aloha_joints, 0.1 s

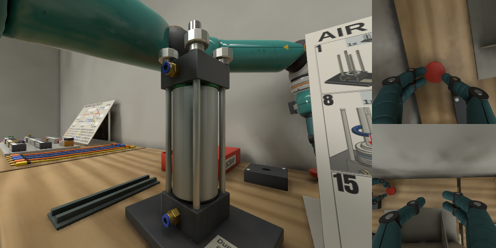R joints 122 76 -56 90 -88 104 -47, 575 -278 265, 34 0 -94, 1 -100 1, 33, tips 0 -26 145, 12 24 146, -12 24 146. L joints 122 34 -80 61 -75 82 -142, 605 -24 61, 0 -19 -98, -97 26 -5, 30, tips 0 24 145, 12 -22 146, -12 -23 146. Torso joints 382. Base. Head 34 0. Camera 169 51 129, 82 57 0, 57 -82 0
[2.126, 0.587, -1.393, 1.067, -1.302, 1.438, -2.470, 0.23, 0.000, 0.024, 0.145, 0.012, -0.022, 0.146, -0.012, -0.023, 0.146, 2.130, 1.331, -0.984, 1.576, -1.531, 1.823, -0.826, 0.26, 0.000, -0.026, 0.145, 0.012, 0.024, 0.146, -0.012, 0.024, 0.146, 0.382, 0.000, 0.000, 0.000, 0.601, 0.000]

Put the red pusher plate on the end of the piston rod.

[2.123, 0.588, -1.393, 1.072, -1.305, 1.433, -2.467, 0.24, 0.000, 0.023, 0.145, 0.012, -0.022, 0.146, -0.012, -0.023, 0.146, 2.130, 1.331, -0.984, 1.576, -1.531, 1.823, -0.826, 0.26, 0.000, -0.026, 0.145, 0.012, 0.024, 0.146, -0.012, 0.024, 0.146, 0.382, 0.000, 0.000, 0.000, 0.600, 0.000]
